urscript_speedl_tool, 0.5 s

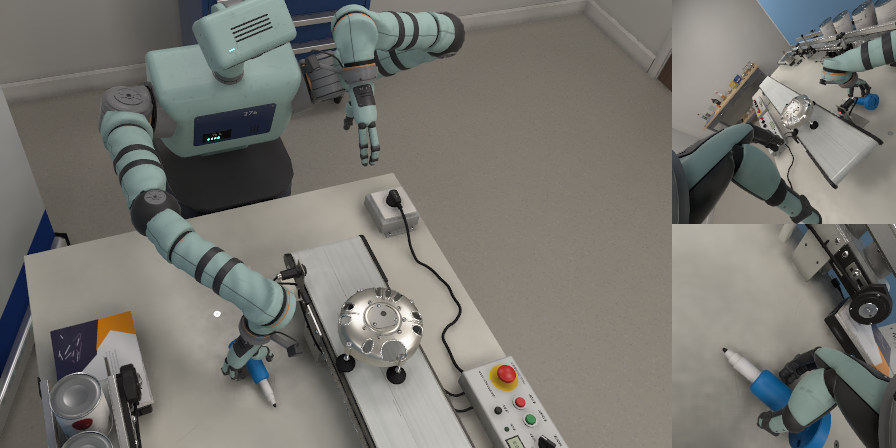R -47 1140 608, 30 93 23, -84 37 -41, 49, tips 13 9 105, 18 70 105, 4 72 105. L 119 829 913, 0 100 0, -37 0 93, 81, tips 13 10 103, 18 -89 104, 3 -90 105. Camera 1166, 7 76 65, 100 -10 0

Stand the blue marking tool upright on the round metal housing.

speedl(in_tool([0.001, 0.000, 0.000, 0.00, 0.00, 0.00]), a=5) # right
rq_move(144) # right
set_thumb([0.000, 0.015, 0.000]) # right
set_index([0.000, -0.021, 0.000]) # right
set_middle([0.000, -0.015, 0.000]) # right
speedl(in_tool([0.000, 0.000, 0.000, 0.00, 0.00, 0.00]), a=5) # left
rq_move(0) # left
set_thumb([0.000, 0.000, 0.000]) # left
set_index([0.000, 0.000, 0.000]) # left
set_middle([0.000, 0.000, 0.000]) # left
